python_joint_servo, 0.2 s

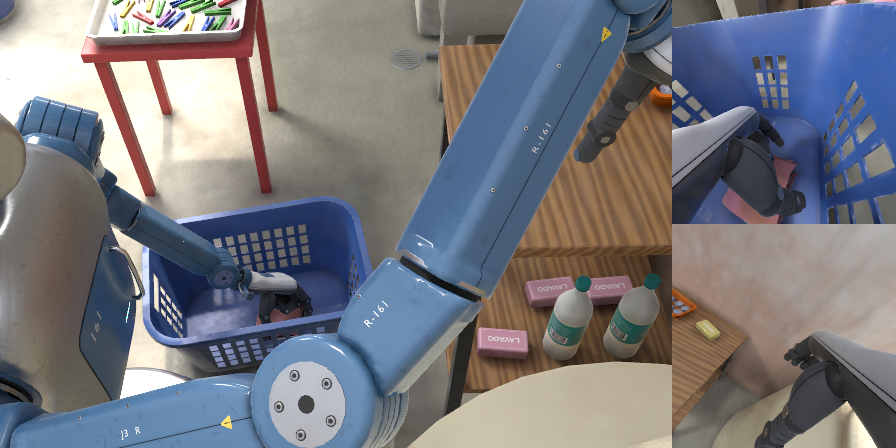R joints 111 4 -61 52 60 -101 41, 862 24 1228, 0 0 -100, 100 0 0, 136, tips 21 -16 175, 30 148 177, 6 149 178, -18 150 173, -40 147 146. L joints -25 32 -15 64 60 3 22, 321 494 64, 19 -40 -90, -78 -62 11, 62, tips 21 -9 177, 21 -124 178, 9 -62 105, -14 -57 94, -30 -55 84. Torso joints 134. Camera 538 -541 1830, -4 61 -79, 100 1 -5
right.servo_j([1.941, 0.075, -1.072, 0.916, 1.055, -1.759, 0.721])
right.gripper.move(0.136)
right.move_thumb(0.021, -0.016, 0.175)
right.move_index(0.030, 0.148, 0.177)
right.move_middle(0.006, 0.149, 0.178)
right.move_ring(-0.018, 0.150, 0.173)
right.move_little(-0.040, 0.147, 0.146)
left.servo_j([-0.430, 0.564, -0.265, 1.125, 1.051, 0.053, 0.390])
left.gripper.move(0.062)
left.move_thumb(0.021, -0.009, 0.177)
left.move_index(0.021, -0.124, 0.178)
left.move_middle(0.009, -0.062, 0.105)
left.move_ring(-0.014, -0.057, 0.094)
left.move_little(-0.030, -0.055, 0.084)
torso.move(0.134)

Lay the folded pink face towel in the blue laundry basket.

left.servo_j([-0.433, 0.591, -0.285, 1.145, 1.030, 0.029, 0.372])
left.gripper.move(0.074)
left.move_thumb(0.021, -0.001, 0.177)
left.move_index(0.021, -0.132, 0.178)
left.move_ring(-0.015, -0.057, 0.093)
